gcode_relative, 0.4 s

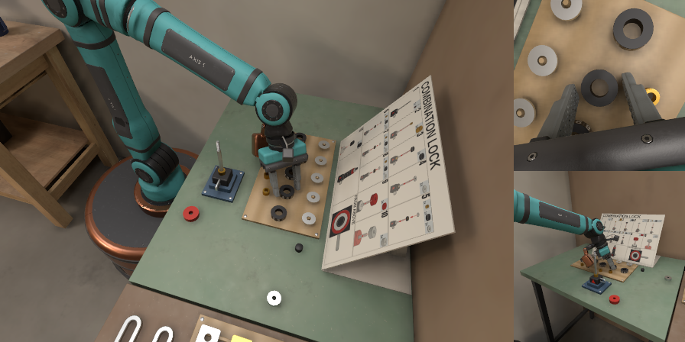R 513 -321 27, 12 -40 -91, -95 -30 0, 50. Camera 406 -769 655, 4 63 -78, 100 -6 0

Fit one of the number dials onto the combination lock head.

G91 G1 X0.2 Y0.3 Z-0.2 A0.0 B0.0 C0.0 S32.7
